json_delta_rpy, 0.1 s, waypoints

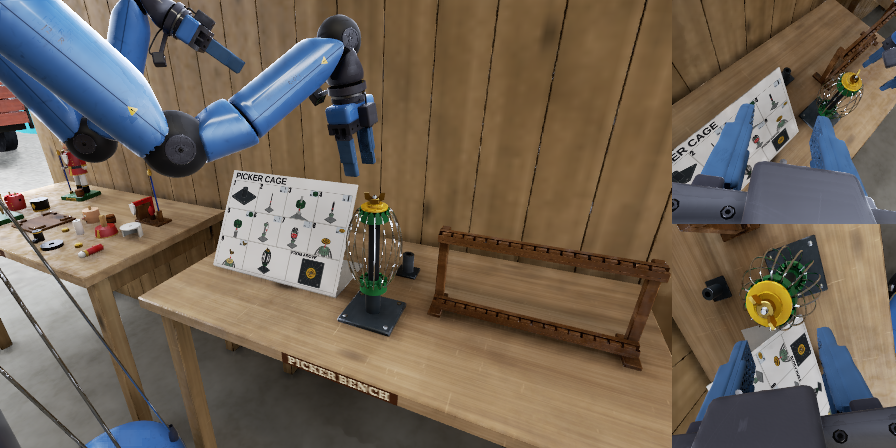R 629 -293 1128, 19 -3 -98, -95 -28 -17, 54. L 530 3 1315, 69 -38 -61, -47 -88 0, 49. Base. Camera 149 -827 1309, 56 72 -40, 78 -62 -3

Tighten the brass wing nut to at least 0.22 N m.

{"right": {"position": {"x": -40.4, "y": 5.7, "z": 28.8}, "rotation": {"roll": -1.2, "pitch": -10.7, "yaw": 0.1}}, "left": {"position": {"x": -0.4, "y": 0.2, "z": 0.2}}, "base": {"forward": -0.2, "left": 0.5, "turn_left": 0.0}}
